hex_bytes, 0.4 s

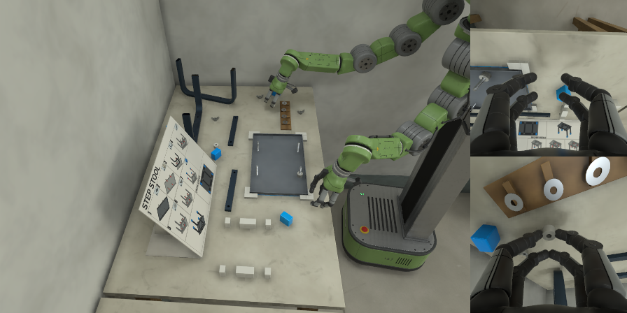R 134 980 1348, -32 94 13, -39 0 -92, 16, tips 18 -15 147, 18 17 146, -18 6 143, -18 -6 143. L 251 938 719, -34 94 3, -8 0 -100, 37, tips 18 27 147, 18 -27 146, -18 -26 147, -18 27 147. Base. Camera 1874, -3 71 70, 100 4 0

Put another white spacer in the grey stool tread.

A818B85988277F787EFCE8008008008008008008008008008008008008038027FD800800800B39800800800800800800800800800800800800800800800
